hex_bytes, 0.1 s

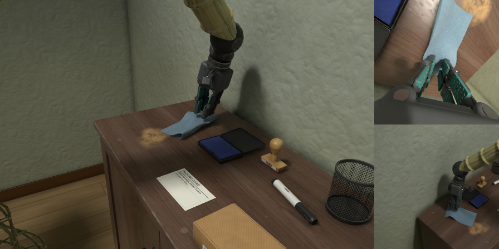R 56 390 872, -20 96 19, -73 -28 62, 18. Camera 440, 0 45 89, 100 -1 0

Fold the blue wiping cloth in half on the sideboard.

7F37F583C8737FF7FED7D
